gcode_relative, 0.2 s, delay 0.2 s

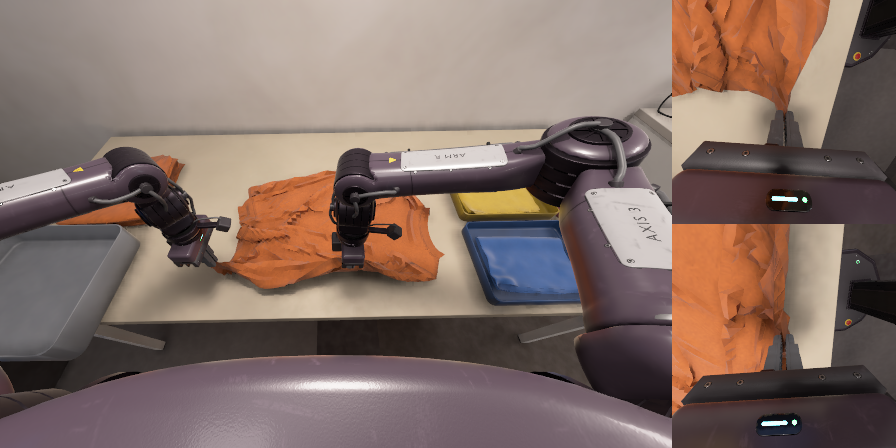R 397 -45 93, -4 0 -100, -100 0 4, 5. L 398 309 102, -4 0 -100, -100 0 4, 2. Base. Head 0 55. Camera 125 -13 654, 57 1 -82, 0 -100 -1

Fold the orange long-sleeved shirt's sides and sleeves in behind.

T1 G91 G1 X12.9 Y-0.2 Z-5.5 A0.0 B3.6 C0.0 S6.3
T2 G91 G1 X12.8 Y0.0 Z-6.8 A0.2 B4.1 C-0.1 S4.4
